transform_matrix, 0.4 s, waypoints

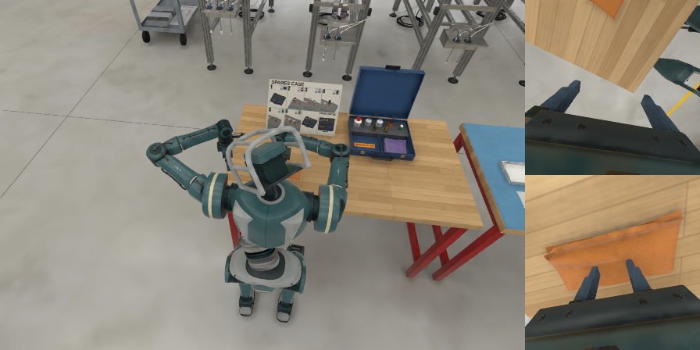R 470 3 40, -1 0 -100, -3 -100 0, 48. L 361 247 167, 0 0 -100, -97 -26 0, 110. Base. Camera -573 -59 1272, 61 9 -79, 14 -99 0
right matrix: 1.000 -0.027 -0.007 0.470 -0.027 -1.000 -0.001 0.003 -0.007 0.001 -1.000 0.040; gripper: 0.048
left matrix: 0.258 -0.966 -0.001 0.361 -0.966 -0.258 0.000 0.247 -0.001 0.001 -1.000 0.167; gripper: 0.110
base: 0.000 0.000 0.000

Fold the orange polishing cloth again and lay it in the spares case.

right matrix: 0.999 -0.034 -0.006 0.470 -0.034 -0.999 0.004 0.002 -0.007 -0.003 -1.000 0.014
